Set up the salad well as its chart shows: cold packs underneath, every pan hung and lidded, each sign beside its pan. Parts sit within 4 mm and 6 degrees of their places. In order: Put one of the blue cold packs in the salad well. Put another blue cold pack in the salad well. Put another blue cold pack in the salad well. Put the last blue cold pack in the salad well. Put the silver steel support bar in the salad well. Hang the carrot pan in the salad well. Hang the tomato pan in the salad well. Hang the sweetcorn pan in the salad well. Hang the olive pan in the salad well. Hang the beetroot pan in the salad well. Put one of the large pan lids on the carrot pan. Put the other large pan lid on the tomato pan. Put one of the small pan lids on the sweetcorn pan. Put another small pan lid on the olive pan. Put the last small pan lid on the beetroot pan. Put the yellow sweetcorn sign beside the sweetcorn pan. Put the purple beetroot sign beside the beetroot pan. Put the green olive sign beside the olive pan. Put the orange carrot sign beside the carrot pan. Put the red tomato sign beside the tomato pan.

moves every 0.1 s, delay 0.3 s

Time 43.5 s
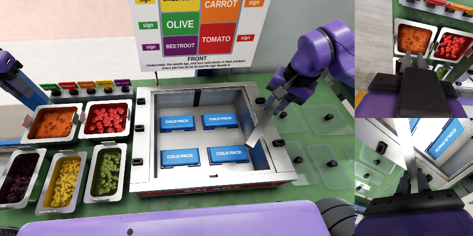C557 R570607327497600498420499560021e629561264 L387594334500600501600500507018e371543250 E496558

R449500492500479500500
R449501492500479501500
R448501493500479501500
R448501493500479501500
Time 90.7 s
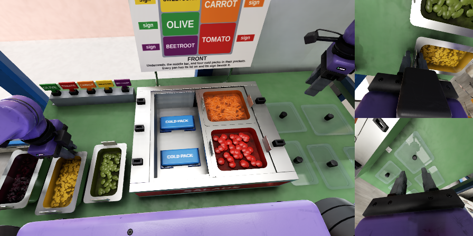C557 R609600342498600503544499590040e629562263 L414628300500600500506500400020e365581231 E496558

hold
hold
hold
hold
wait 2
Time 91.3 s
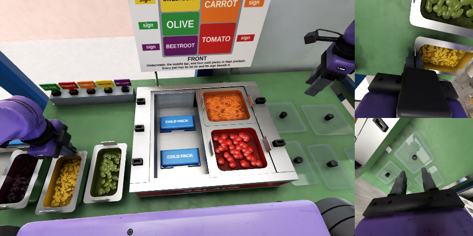C557 R609600342498600503544499590040e629562262 L414628300500600500506500400007e365582231 E496558

L500498500499500500500
L500495500498500500500
L500491499497500500500
L500488499
L500488499497500500500
L500488499497500500500
L500489499496500500500
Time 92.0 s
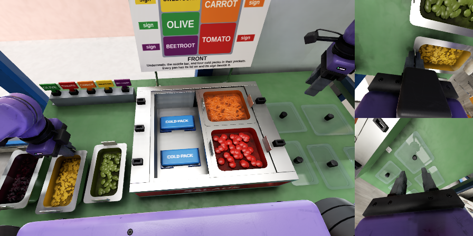C557 R609600342498600503544499590040e629562262 L414626299500600498506498400007e365580232 E496558

L500492499
L501493500
L501496500498500499500
hold
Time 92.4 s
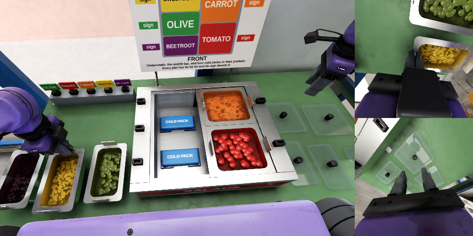C557 R609600342498600503544499590040e629562262 L414623299500600496506496400007e365578233 E496558

L500499499498500500500
hold
L500498499
hold
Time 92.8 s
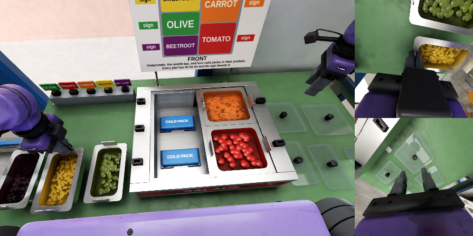C557 R609600342498600503544499590040e629562262 L414622299501600495506495400007e364577234 E496558

hold
L500499500498500500500
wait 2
L500491502
L499483505499499500500
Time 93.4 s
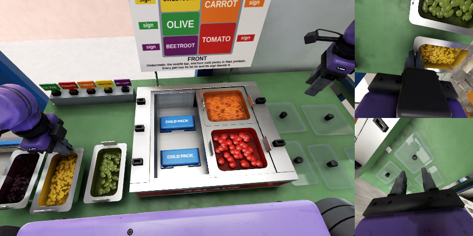C557 R609600342498600503544499590040e629562262 L414621299500600494506494400007e364576235 E496558

L498473509498498500500
L498467513498497500500
L499460516498497500500
L500456517498496500500
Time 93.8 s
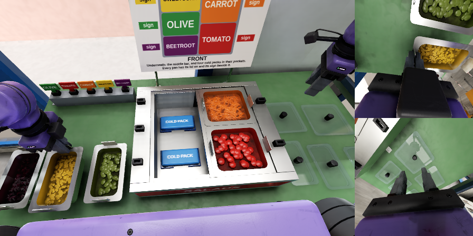C557 R609600342498600503544499590040e629562262 L414618300500600494507494400007e364573237 E496558

L501454517499495500500
L503455518499494500500
L508462519499490500500
L515472520499486500500
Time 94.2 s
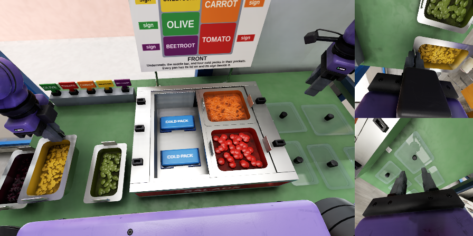C557 R609600342498600503544499590040e629562262 L414607305501600492510492401007e365565241 E496558

L521483518499483500500
L524491516499482500500
L525495513499481500500
L525497513499481499500
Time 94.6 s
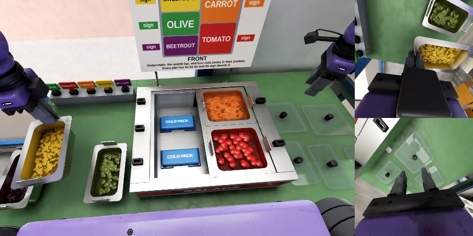C557 R609600342498600503544499590040e629562262 L416594312502600491522491403007e368552248 E496558

L525499513499481499500
L524500513499481499500
L524499513499481500500
L524498513499482500500
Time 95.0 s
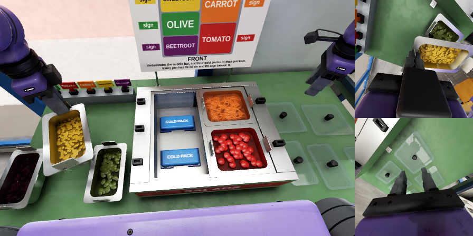C557 R609600342498600503544499590040e629562262 L424591317504600492543491410007e372543254 E496558

L524498513499482499500
L524499513499481499500
L523499513499481499500
L523499513499481499500
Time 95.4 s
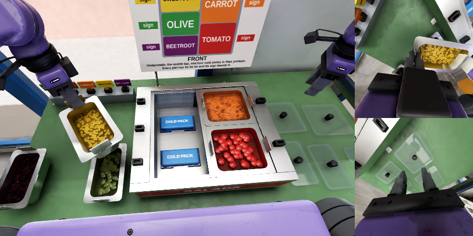C557 R609600342498600503544499590040e629562262 L433591322505600493563491423007e377536259 E496558

L524499513499481499500
L524499513499481499500e517490514
L524499513499481499500
L524498514500481499500
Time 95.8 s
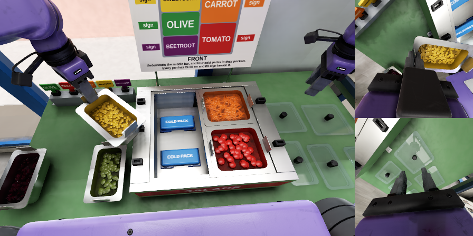C557 R609600342498600503544499590040e629562262 L442591328507600495581491441007e385529266 E496558

L524498514500481499500
L524498514500482499500
L526498513499482499500
L528499513499481499500
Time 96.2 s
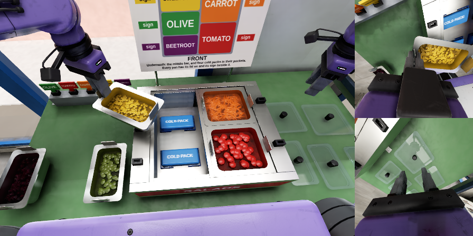C557 R609600342498600503544499590040e629562262 L450591333508600497592492462007e393524271 E496558

L532499513500481499500e525492514
L537499513500482499500
L543498512500484498500
L545501511500487498500
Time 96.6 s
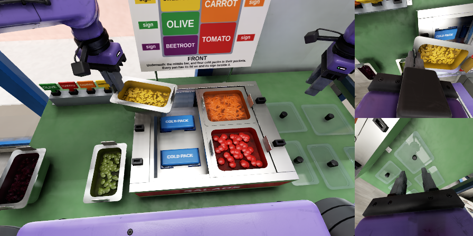C557 R609600342498600503544499590040e629562262 L458591337508600498598492481007e400521274 E496558

L538509509500491498500
L526517506500494498500
L513520503e506506510
L503517501
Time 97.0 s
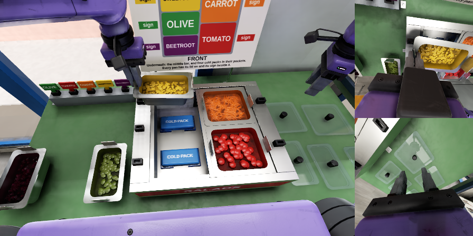C557 R609600342498600503544499590040e629562262 L473591342508600500600492502007e415518281 E496558

L500510499
hold
hold
hold
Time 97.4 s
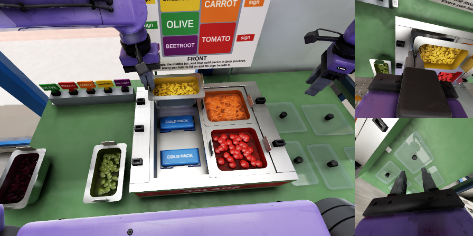C557 R609600342498600503544499590040e629562262 L478597343508600500599492506007e418520284 E496558

L499498500501500498500
hold
hold
hold
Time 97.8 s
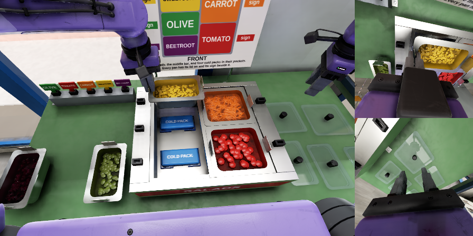C557 R609600342498600503544499590040e629562262 L478599343508600500599492506007e418520284 E496558

hold
L501499500
L500501500
L500503500
L500504500
L500505500
